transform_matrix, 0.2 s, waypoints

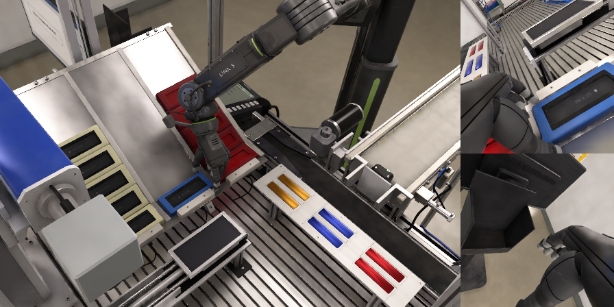R 568 22 254, 0 0 -100, 100 0 0, 81, tips 13 -10 103, 18 89 104, 3 90 105, -11 90 102, -24 88 86. L 398 620 123, 18 17 -97, 71 -71 0, 41, tips 12 -2 105, 13 -76 105, 5 -36 63, -8 -34 56, -18 -33 50. Camera 329 1257 965, 1 -65 -76, -100 -6 4
right matrix: 0.000 1.000 -0.001 0.568 1.000 0.000 -0.001 0.022 -0.001 -0.001 -1.000 0.254; gripper: 0.081; thumb: 0.013 -0.010 0.103; index: 0.018 0.089 0.104; middle: 0.003 0.090 0.105; ring: -0.011 0.090 0.102; little: -0.024 0.088 0.086
left matrix: 0.685 0.706 0.179 0.398 0.684 -0.708 0.173 0.620 0.249 0.003 -0.969 0.123; gripper: 0.041; thumb: 0.012 -0.002 0.105; index: 0.013 -0.076 0.105; middle: 0.005 -0.036 0.063; ring: -0.008 -0.034 0.056; little: -0.018 -0.033 0.050

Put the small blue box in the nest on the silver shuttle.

right matrix: 0.000 1.000 -0.001 0.568 1.000 0.000 -0.001 0.022 -0.001 -0.001 -1.000 0.253
left matrix: 0.685 0.706 0.179 0.398 0.685 -0.708 0.173 0.620 0.249 0.004 -0.969 0.121; thumb: 0.012 -0.003 0.105; index: 0.013 -0.075 0.105; ring: -0.008 -0.034 0.055; little: -0.018 -0.033 0.049
